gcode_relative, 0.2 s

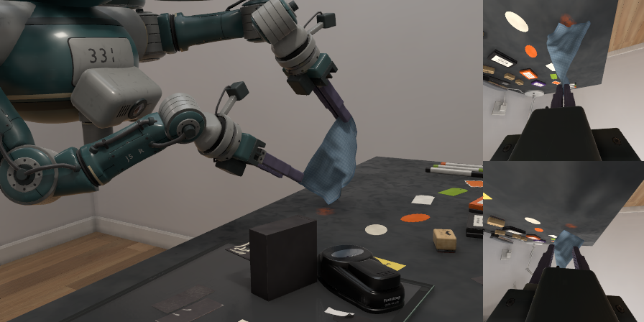R 363 176 98, 25 83 -50, -96 29 0, 36. L 403 304 185, 19 67 -72, -96 27 1, 2. Camera 826 -584 300, -58 79 -20, 81 59 -3

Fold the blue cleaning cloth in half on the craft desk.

T1 G91 G1 X9.8 Y-4.2 Z-0.1 A0.0 B0.0 C-3.1 S46.3
T2 G91 G1 X18.5 Y-7.3 Z0.6 A1.2 B-0.4 C-0.1 S0.0
